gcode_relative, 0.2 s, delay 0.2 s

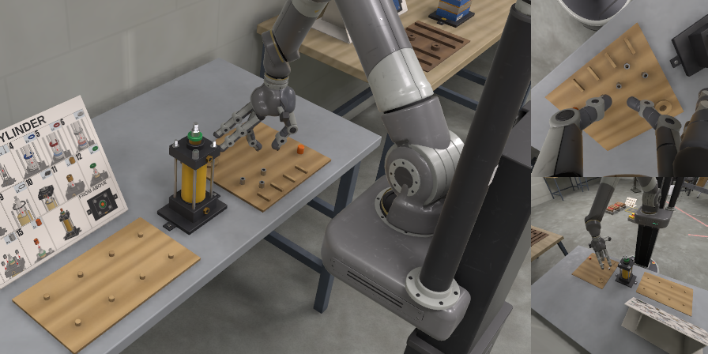R 551 -204 105, 1 2 -100, 62 78 2, 25, tips 0 -25 176, 30 125 156, 0 23 178, -30 125 157. Base. Camera -253 967 1101, 44 -65 -62, -78 -62 10

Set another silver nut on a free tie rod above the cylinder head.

G91 G1 X-0.2 Y-0.1 Z-11.4 A0.0 B0.0 C0.0 S25.9
